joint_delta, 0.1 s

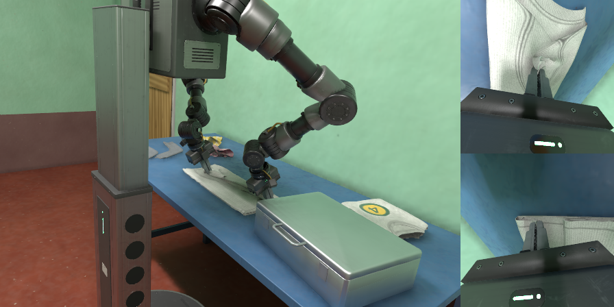R joints 54 29 -133 108 -6 -70 45, 346 -206 33, 47 -1 -88, -88 4 -47, 2. L joints 55 17 -134 107 -28 -74 68, 324 150 33, 47 -2 -88, 88 -3 47, 3. Torso joints 930. Base. Camera -501 -994 541, 61 74 -29, 78 -61 8

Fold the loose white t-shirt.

R500494482504520492498498 L499500499501501497500497 B500500500
